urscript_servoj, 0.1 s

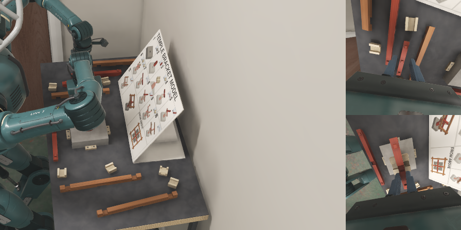R joints 119 19 -108 117 -73 72 2, 353 -24 1002, 9 0 -100, 100 -1 9, 15. L joints 84 65 -92 124 -96 85 -122, 369 253 905, 0 0 -100, -2 -100 0, 34. Torso joints 380. Base. Camera 233 -1152 2200, 24 64 -73, 96 -24 11
servoj([2.0775, 0.3295, -1.8807, 2.0340, -1.2758, 1.2560, 0.0300]) # right
rq_move(220) # right
servoj([1.4726, 1.1282, -1.6076, 2.1606, -1.6747, 1.4899, -2.1221]) # left
rq_move(177) # left
set_torso([0.380])
set_base([0.000, 0.000, 0.0000])

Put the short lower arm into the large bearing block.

servoj([2.0524, 0.3354, -1.8718, 2.0394, -1.3006, 1.2653, 0.0400]) # right
rq_move(236) # right
